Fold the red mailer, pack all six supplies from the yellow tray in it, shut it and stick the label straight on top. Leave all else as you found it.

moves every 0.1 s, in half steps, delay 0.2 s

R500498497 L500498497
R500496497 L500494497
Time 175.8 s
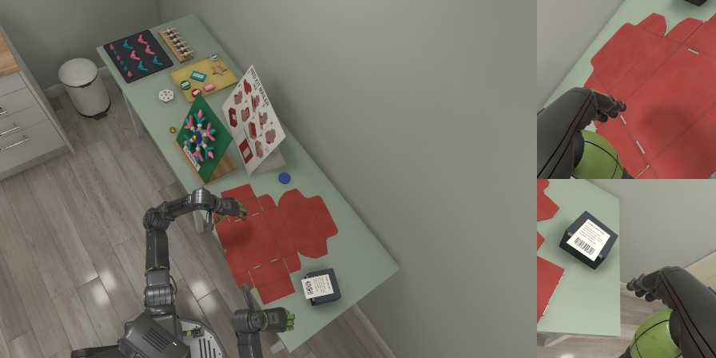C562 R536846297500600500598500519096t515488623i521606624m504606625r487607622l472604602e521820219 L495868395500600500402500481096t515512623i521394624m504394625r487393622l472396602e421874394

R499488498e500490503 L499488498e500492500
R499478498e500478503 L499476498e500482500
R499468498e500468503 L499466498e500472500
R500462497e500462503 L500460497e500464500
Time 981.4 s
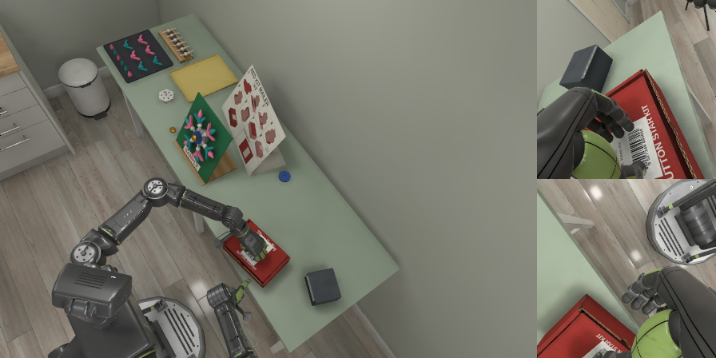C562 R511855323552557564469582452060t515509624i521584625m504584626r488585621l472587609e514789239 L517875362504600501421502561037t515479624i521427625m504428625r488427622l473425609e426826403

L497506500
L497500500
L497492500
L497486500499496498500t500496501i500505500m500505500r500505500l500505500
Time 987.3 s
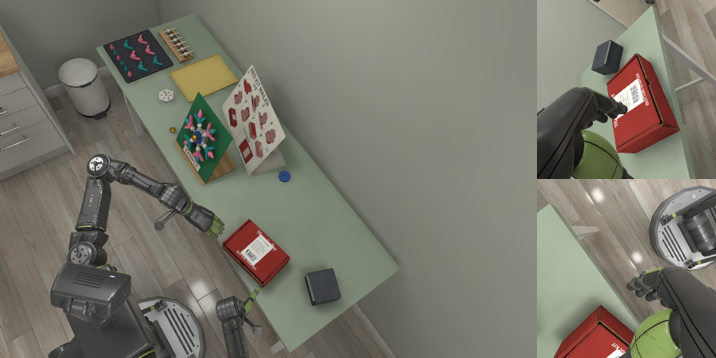C562 R518849313552557564469582452096t515488623i522606624m504607625r487607622l473601604e512792225 L472846379515596522417501556096t515512623i521398626m503394626r487393622l473399604e380813417

hold
L499498498
hold
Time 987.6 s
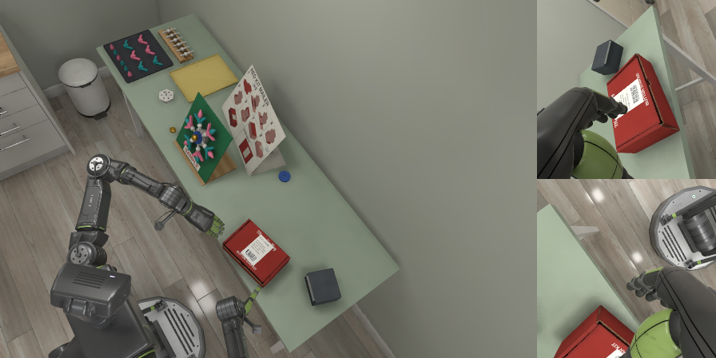C562 R518849313552557564469582452096t515488623i522606624m504607625r487607622l473601604e512792225 L472846379515596522417501556096t515512623i521398626m503394626r487393622l473399604e380813417

hold
hold
hold
hold
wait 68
done
